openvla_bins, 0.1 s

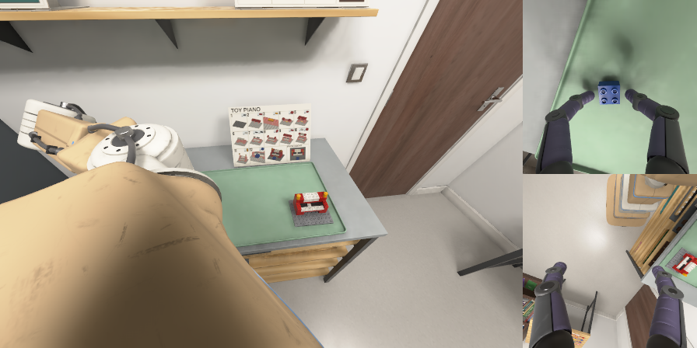R 336 214 66, 0 70 72, -53 -61 59, 126, tips 0 -74 146, 0 74 147. L -416 111 765, -1 69 72, 78 -45 44, 46, tips 0 31 146, 0 -31 147. Base. Head 58 46. Camera 652, 0 -70 -72

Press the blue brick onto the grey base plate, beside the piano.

128 128 128 128 128 128 255 128 128 128 128 128 128 128 129 128 128 128 128 93 128 128 128 128 128 128 128 128 128 128 128
